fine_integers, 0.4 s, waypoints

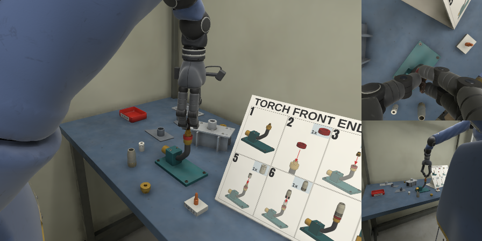R 589 88 179, 0 -1 -100, -72 -70 1, 0, tips 0 -12 176, 15 4 175, -15 13 177. Camera 212 -502 495, 46 79 -41, 87 -49 2
58933,8843,17877,28820,-12214,5,0,0,-1210,17555,1517,429,17504,-1517,1329,17729

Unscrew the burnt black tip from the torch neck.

58978,9399,17915,31357,16,3,20,0,-459,17220,1517,431,17470,-1517,689,17488
